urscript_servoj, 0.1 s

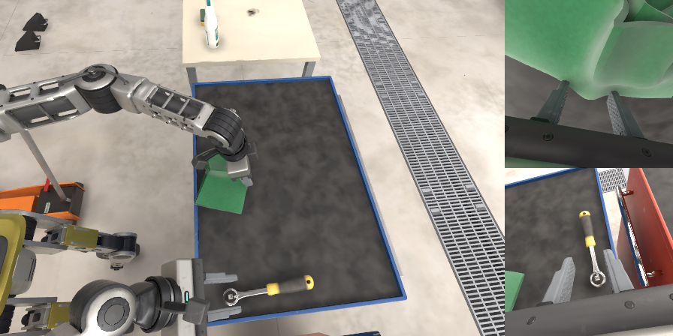R joints 129 33 -124 102 -106 54 75, 579 -140 131, 72 2 -69, 4 -100 0, 40. L joints 92 17 -86 51 81 -83 34, 640 151 20, 24 1 -97, -1 100 0, 53. Torso joints 392. Camera 592 -163 648, 9 46 -89, 99 -11 4
servoj([2.2541, 0.5678, -2.1581, 1.7880, -1.8440, 0.9436, 1.3046]) # right
rq_move(162) # right
servoj([1.6118, 0.3036, -1.5093, 0.8892, 1.4142, -1.4524, 0.6019]) # left
rq_move(133) # left
set_torso([0.392])

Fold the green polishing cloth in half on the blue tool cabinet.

servoj([2.2535, 0.5672, -2.1579, 1.7868, -1.8432, 0.9434, 1.3037]) # right
servoj([1.6090, 0.2729, -1.5066, 0.8248, 1.4132, -1.4452, 0.5683]) # left
rq_move(73) # left
